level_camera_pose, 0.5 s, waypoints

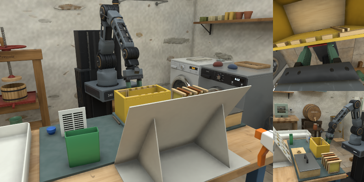R -16 307 1062, 9 97 -20, -91 0 -42, 49. Base. Camera 441, 0 29 96, 100 1 0
R496577515509597480409500458049 B500500500

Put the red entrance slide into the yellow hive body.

R496578514510597478409500458039
